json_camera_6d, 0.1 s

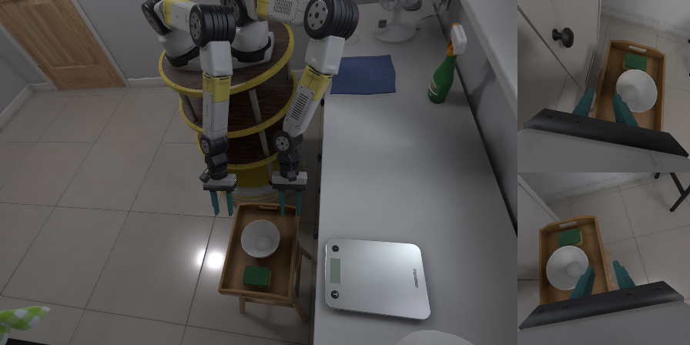R -128 143 1081, 7 91 41, -97 -2 22, 42. L 111 135 1029, 7 91 41, -97 -3 23, 42. Camera 1544, -17 -59 -79
{"right": {"position": [-0.128, 0.143, 1.081], "rotation": [-0.215, 0.411, -0.886, -0.974, -0.024, 0.225], "gripper": 0.042}, "left": {"position": [0.111, 0.135, 1.029], "rotation": [-0.217, 0.417, -0.883, -0.974, -0.025, 0.227], "gripper": 0.042}}

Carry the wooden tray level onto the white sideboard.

{"right": {"position": [-0.124, 0.174, 1.102], "rotation": [-0.216, 0.409, -0.886, -0.974, -0.023, 0.226], "gripper": 0.042}, "left": {"position": [0.117, 0.173, 1.045], "rotation": [-0.219, 0.410, -0.885, -0.973, -0.025, 0.230], "gripper": 0.042}}
